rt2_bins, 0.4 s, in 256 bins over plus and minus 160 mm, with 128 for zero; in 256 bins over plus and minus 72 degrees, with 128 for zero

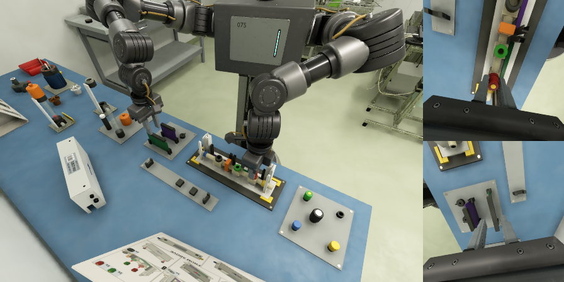R 526 -285 120, 0 0 -100, 97 -26 0, 30. L 574 103 76, 0 1 -100, -97 25 0, 20. Base. Camera 959 118 623, -63 -26 -73, -33 94 -4

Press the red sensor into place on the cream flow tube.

0 128 128 128 128 128 128 186 128 128 126 129 128 128 173 128 128 128
